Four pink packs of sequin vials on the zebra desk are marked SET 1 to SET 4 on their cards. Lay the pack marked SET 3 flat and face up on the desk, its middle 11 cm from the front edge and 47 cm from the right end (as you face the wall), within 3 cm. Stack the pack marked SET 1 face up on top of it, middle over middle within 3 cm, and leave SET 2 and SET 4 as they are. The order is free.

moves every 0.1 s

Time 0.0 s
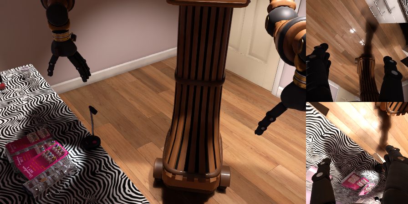C534 R416639511500600500599500485126t500425645i523574647m500574647r477574647e408548590 L585621400500600499401500516126t500576645i523426647m500426647r477426647e599579483

hold
R500502500e500503500 L500502500
R500509500e500510500 L500509500e500510500
R500517500e500518500 L500518501e500518500
R500523500e502527502 L500523500e500522501
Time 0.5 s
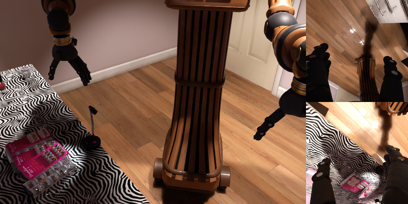C534 R416644511500600500599500485126t500425645i523574647m500574647r477574647e408553590 L586627401500600499401500516126t500576645i523426647m500426647r477426647e599583483

R500525500e504532503 L500524500e500522500
R500523500e503528502 L500522500e500521500
R500517500e498514498 L500517501e500520500
R500509500e495500496 L500509500e500514499
L500502500
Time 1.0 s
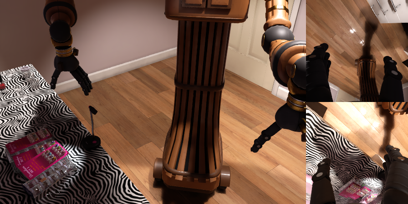C534 R416654511500600500599500485126t500425645i523574647m500574647r477574647e408563590 L585636400500600499401500516126t500576645i523426647m500426647r477426647e599594483

hold
hold
hold
R500500499
R497499492500503500500
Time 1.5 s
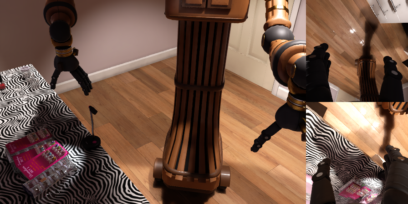C534 R416654510500600500599500484126t500425645i523574647m500574647r477574647e408564590 L585636400500600499401500516126t500576645i523426647m500426647r477426647e599594483

R494499484500507500500
R492499477500510500500
R490499473500511501500
R489499469500512501500
R489499465500513500500
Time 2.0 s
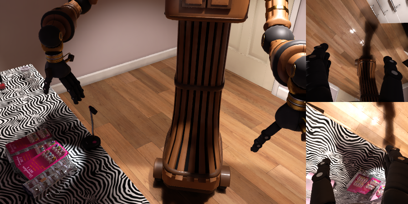C534 R410653495501600500593499464126t500425645i523574647m500574647r477574647e419590582 L585636400500600499401500516126t500576645i523426647m500426647r477426647e599594483

R489499464500514500500
R488499464500515501500
R487499464500515502500
R487498465499515501500
R488498466499515501500
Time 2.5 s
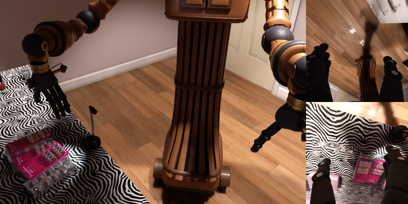C534 R404653475501600500579499439126t500425645i523574647m500574647r477574647e431603558 L585636400500600499401500516126t500576645i523426647m500426647r477426647e599594483

R488498467500514501500
R489498469500512501500
R489498471500512501500
R490498476499510501500
R492498482499508501500
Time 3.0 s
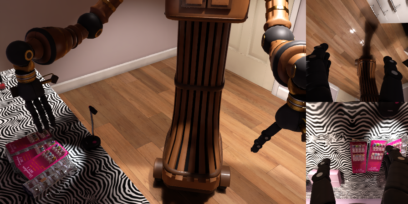C534 R399652459501600500564499423126t500425645i523574647m500574647r477574647e437600537 L585636400500600499401500516126t500576645i523426647m500426647r477426647e599594483

R495499490
R498499497500501501500
hold
hold
hold
hold
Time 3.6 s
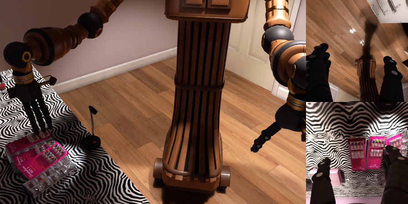C534 R398652457500600500563500422126t500425645i523574647m500574647r477574647e438598533 L585636400500600499401500516126t500576645i523426647m500426647r477426647e599594483

R500503500t500505500i500495500m500495500r500495500
R500507500t500509500i500491500m500491500r500491500
R499510499500501500500t500511500i500489500m500489500r500489500
R499511499t500510499i500489499m500489499r500489499
R499511499t500508500i500489500m500489500r500489500
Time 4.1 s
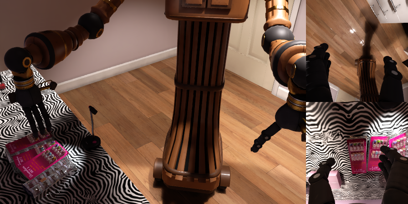C534 R398656457500600500562500421106t500437645i523560647m500560647r477560647e439599532 L585636400500600499401500516126t500576645i523426647m500426647r477426647e599594483

R499511499t500507500i500489500m500489500r500489500
R499509499t500506500i500488500m500488500r500488500
R499507500t500506500i500489500m500489500r500489500
Rt500507500i500496500m500496500r500496500
R500501501t500508499i500497500m500497500r500497500
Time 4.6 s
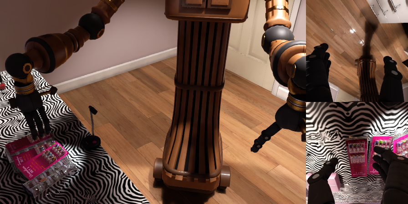C534 R397660457500600500562500421085t500444646i523547647m500547647r477547647e440599531 L585636400500600499401500516126t500576645i523426647m500426647r477426647e599594483

R500500500t500509499m500498500r500498500
Rt500504500i500495500m500495500r500495500
Rt500502500i500499500m500499500r500499500
Rt500501500i500499500m500499500r500499500
R500502500t500507500i500497500m500497500r500497500
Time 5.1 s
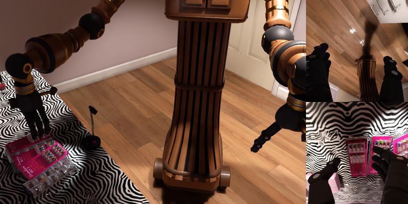C534 R397661456500600500562500421076t500450645i523544647m500544647r477544647e440599531 L585636400500600499401500516126t500576645i523426647m500426647r477426647e599594483

R500504500t500503500i500500499m500501500r500501500
R501505500t500503500i500499500m500499500r500499500
R501506500t500505500i500497500m500497500r500497500
R500507501t500501500i500501500m500501500r500501500
R500507500i500501500m500501500r500501500
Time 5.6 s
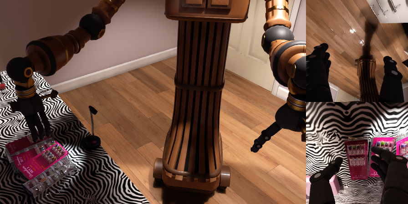C534 R397664456500600500562500421069t500456645i523542646m500542647r477542647e440599530 L585636400500600499401500516126t500576645i523426647m500426647r477426647e599594483

R501508500m500501500r500501500
R501507500t500500499i500501500
R501506500t500500499i500499500
R500504500t500501500
R500502500
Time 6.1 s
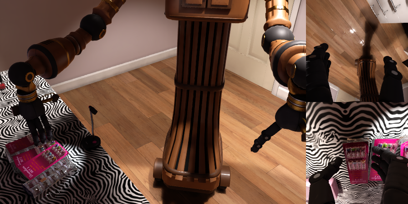C534 R397668456500600500562500421070t500456645i523543646m500543647r477543647e441599529 L585636400500600499401500516126t500576645i523426647m500426647r477426647e599594483

hold
hold
hold
Rt500499500
Rt500501500
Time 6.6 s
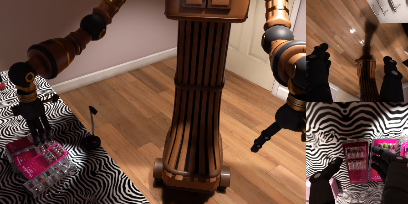C534 R397668456500600500562500421070t500456645i523543646m500543647r477543647e442599529 L585636400500600499401500516126t500576645i523426647m500426647r477426647e599594483

R500499500t500504500i500498500m500498500r500498500
R500498500t500503500i500497500m500497500r500497500
Rt500505500i500495500m500495500r500495500
Rt500505500i500495500m500495500r500495500
Rt500505500i500495500m500495500r500495500
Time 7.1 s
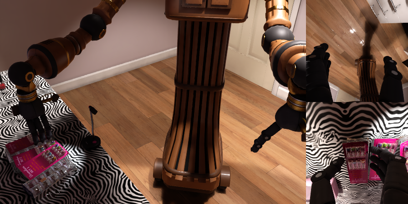C534 R397667456500600500562500421060t500461645i523538646m500539647r477539647e441599529 L585636400500600499401500516126t500576645i523426647m500426647r477426647e599594483

Rt500505500i500495500m500495500r500495500
Rt500505500i500495500m500495500r500495500
Rt500505500i500495500m500495500r500495500
Rt500505500i500495500m500495500r500495500
Rt500505500i500495500m500495500r500495500
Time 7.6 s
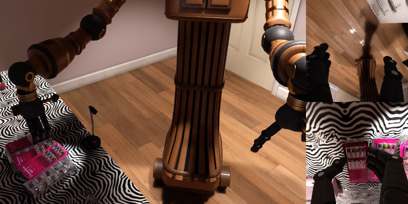C534 R397667456500600500562500421047t500467645i523531647m500532647r477532647e441599529 L585636400500600499401500516126t500576645i523426647m500426647r477426647e599594483

Rt500505500i500495500m500495500r500495500
Rt500505500i500495500m500494500r500495500
Rt500500499i500501500m500494500r500499500
Rt500503499i500499499m500499499r500498499
Rt500508498i500497499m500498499r500497499
Rt500513497i500494499m500496499r500495499
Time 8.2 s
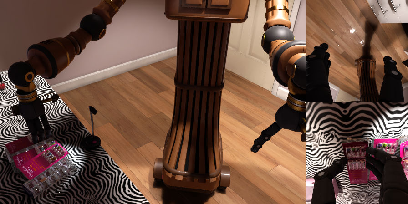C534 R397667456500600500562500421042t500469645i523529646m500529647r477529647e441599529 L585636400500600499401500516126t500576645i523426647m500426647r477426647e599594483

Rt500513497m500495499r500495499
Rm500494499r500494499
Ri500494499
hold
Rr500494499
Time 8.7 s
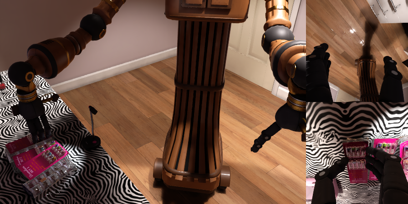C534 R397667456500600500562500421039t500471644i523528646m500528647r477528647e441599529 L585636400500600499401500516126t500576645i523426647m500426647r477426647e599594483

hold
hold
R500500501
R500499500t500509498i500494499m500494499r500494499
R500497500
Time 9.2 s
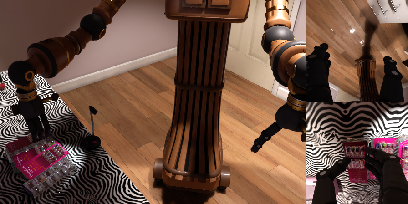C534 R397666456500600500562500421033t500475643i523526646m500525646r477526646e441599529 L585636400500600499401500516126t500576645i523426647m500426647r477426647e599594483

R500496500t500508499i500494499r500494499
R500495501t500509498m500495499
R500495501
Rt500510497
R500498500
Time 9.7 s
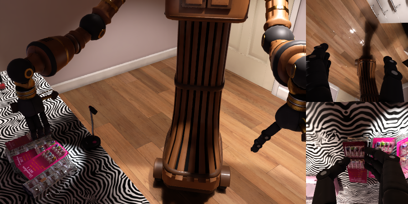C534 R397664456500600500562500421032t500475644i523525646m500524646r477525646e441599530 L585636400500600499401500516126t500576645i523426647m500426647r477426647e599594483

hold
hold
R500501500
R500503501
R501503501
R500503500t500508498i500496499m500497499r500496499
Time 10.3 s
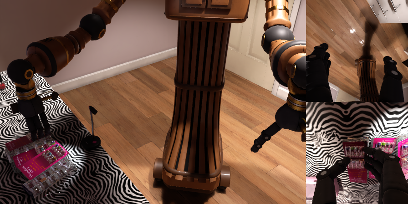C534 R397666456500600500562500421032t500475644i523525646m500524646r477525646e441599530 L585636400500600499401500516126t500576645i523426647m500426647r477426647e599594483

Rt500503500i500499500m500499500r500499500
Rt500499500i500501500m500501500r500501500
Rt500498500i500502500m500502500r500503500
Rt500496500i500504500m500504500r500504500
Rt500495500i500505500m500505500r500505500
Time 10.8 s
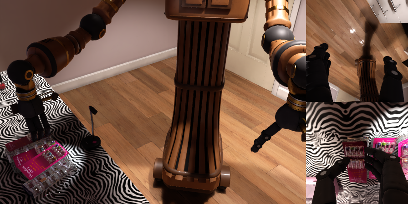C534 R397666456500600500562500421035t500473644i523527646m500526646r477527646e441599529 L585636400500600499401500516126t500576645i523426647m500426647r477426647e599594483

Rt500488500i500508500m500509500r500508500
Rt500488500i500507500m500508500r500507500
Rt500489500
Rt500494500
Rt500499500
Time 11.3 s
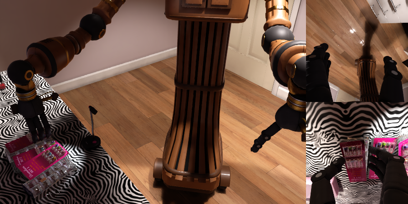C534 R397666456500600500562500421057t500460644i523535646m500535646r477535646e441599529 L585636400500600499401500516126t500576645i523426647m500426647r477426647e599594483

Rt500502500
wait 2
R500500500
R500501500
R499502499
R498503499
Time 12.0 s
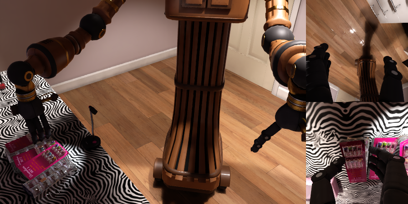C534 R397667456500600500562500421055t500462644i523535646m500535646r477535646e441598529 L585636400500600499401500516126t500576645i523426647m500426647r477426647e599594483

R497503499
R498502499
R499502499
R499502500
hold
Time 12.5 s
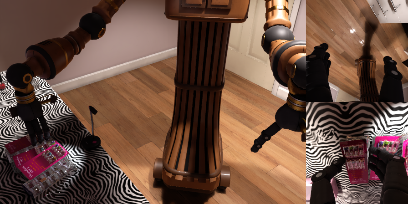C534 R396668455500600500562500421055t500462644i523535646m500535646r477535646e441597527 L585636400500600499401500516126t500576645i523426647m500426647r477426647e599594483

hold
R498498501499497499500
R498497502498495499500t500503500i500498500m500497500r500498500
R499498502498496499500i500499500m500498500
Rt500507500i500497500m500496500r500496500
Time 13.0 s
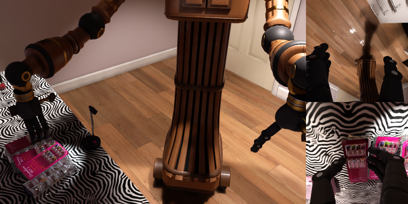C534 R395668456502600498566497425052t500464645i523534646m500534646r477534646e440597529 L585636400500600499401500516126t500576645i523426647m500426647r477426647e599594483

Rt500501500i500499500m500499500r500499500
R500500500t500505500i500497500m500497500r500497500
Rt500499500i500499500m500501500r500501500
R500501500m500501500
R500501501m500501500r500501500
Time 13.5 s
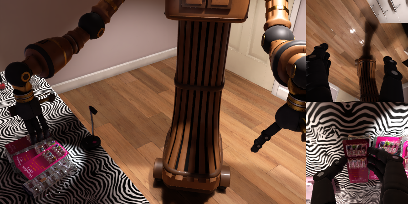C534 R395668456502600498566497425049t500466645i523532646m500533647r477533646e440597528 L585636400500600499401500516126t500576645i523426647m500426647r477426647e599594483

R500501501
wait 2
Rt500504500i500496500m500496500r500496500
Rm500495500r500495500
Ri500495500
Rt500500501i500501500m500499500r500501500
Rt500504500i500499500m500499500r500499500
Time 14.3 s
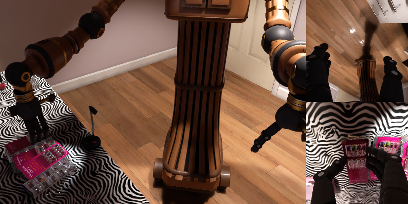C534 R395668456502600498566497425046t500467645i523531647m500531647r477531647e440597528 L585636400500600499401500516126t500576645i523426647m500426647r477426647e599594483

Rt500509498i500497499m500497499r500497499
Rt500512497i500494499m500494499r500494499
hold
R500499500i500493499m500493499r500493499
R500497500
R499495500
R499494500
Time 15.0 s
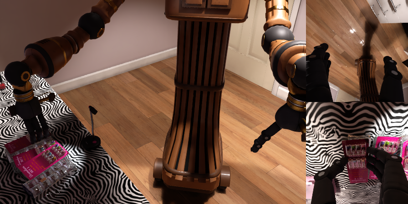C534 R395667456502600498566497425044t500469645i523531647m500531647r477530647e440597529 L585636400500600499401500516126t500576645i523426647m500426647r477426647e599594483

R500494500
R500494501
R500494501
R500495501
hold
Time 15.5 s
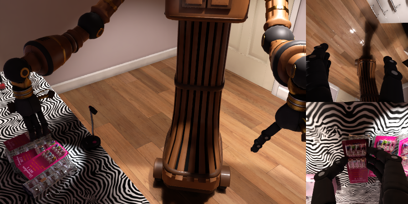C534 R395665456502600498566497425044t500469645i523531647m500531647r477530647e439597530 L585636400500600499401500516126t500576645i523426647m500426647r477426647e599594483

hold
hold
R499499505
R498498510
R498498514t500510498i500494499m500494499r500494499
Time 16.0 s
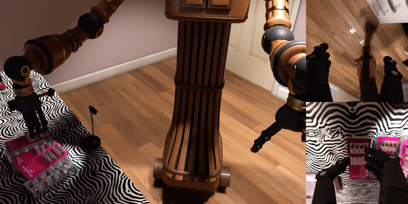C534 R394664459501600498566497425030t500477643i523525646m500525646r477525646e439598532 L585636400500600499401500516126t500576645i523426647m500426647r477426647e599594483

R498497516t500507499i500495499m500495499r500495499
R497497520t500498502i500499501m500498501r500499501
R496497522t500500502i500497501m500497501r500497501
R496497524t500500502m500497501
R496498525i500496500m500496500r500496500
